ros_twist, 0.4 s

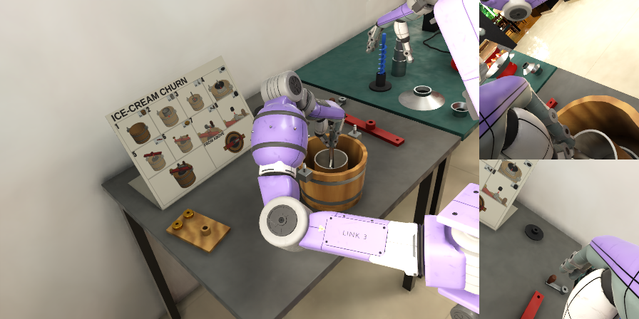R 540 -214 1076, 0 0 -100, 100 0 0, 96, tips 15 -12 123, 21 106 124, 4 106 125, -13 107 122. L 523 42 947, 8 -11 -99, 32 95 -8, 0, tips 19 -42 123, 25 -50 126, 4 -53 125, -10 -43 56. Base. Camera -17 679 1557, 66 -44 -61, -64 -76 -14

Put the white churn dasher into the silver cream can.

right_twist: {linear: {x: 0.000, y: 0.000, z: 0.000}, angular: {x: 0.00, y: 0.00, z: 0.00}}
right_gripper: {position: 0.096}
right_thumb: {thumb_x: 0.000, thumb_y: 0.000, thumb_z: 0.000}
right_index: {index_x: 0.000, index_y: 0.000, index_z: 0.000}
right_middle: {middle_x: 0.000, middle_y: 0.000, middle_z: 0.000}
right_ring: {ring_x: 0.000, ring_y: 0.000, ring_z: 0.000}
left_twist: {linear: {x: -0.001, y: -0.001, z: -0.021}, angular: {x: 0.00, y: 0.00, z: 0.00}}
left_gripper: {position: 0.000}
left_thumb: {thumb_x: 0.000, thumb_y: 0.000, thumb_z: 0.000}
left_index: {index_x: 0.000, index_y: 0.000, index_z: 0.000}
left_middle: {middle_x: 0.000, middle_y: 0.000, middle_z: 0.000}
left_ring: {ring_x: 0.000, ring_y: 0.000, ring_z: 0.000}
cmd_vel: {linear: {x: 0.000, y: 0.000}, angular: {z: 0.000}}
